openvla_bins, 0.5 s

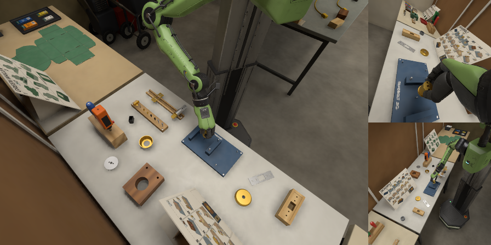R 99 38 813, 2 56 83, 25 80 -55, 20, tips 16 28 124, 22 65 126, 7 62 125, -10 43 55. Base. Camera 806, 1 -54 -84

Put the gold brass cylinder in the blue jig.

126 138 150 124 125 129 13 128 128 128 128 128 127 128 128 128 128 128 128 128 128 128
